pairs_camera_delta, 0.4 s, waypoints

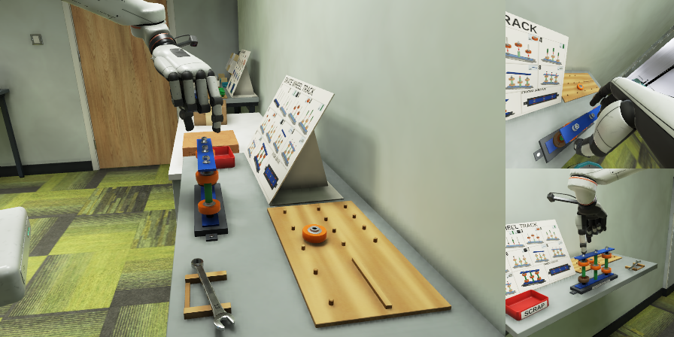R -122 -106 854, 12 96 25, 66 11 -75, 62, tips 22 11 176, 22 126 178, 9 62 106, -14 57 94, -30 56 85. Base. Camera 1192, -2 -94 -35

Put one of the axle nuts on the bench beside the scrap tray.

position x=-3 y=+5 z=+10 rotation rx=+3.3 ry=+9.6 rz=+7.2 grip=-26 thumb thumb_x=+0 thumb_y=+17 thumb_z=-14 index index_x=+1 index_y=-21 index_z=-15 middle middle_x=+0 middle_y=+0 middle_z=+0 ring ring_x=+0 ring_y=-1 ring_z=+1 little little_x=+0 little_y=+0 little_z=+0 | base forward=+0 left=+0 turn_left=+0.0
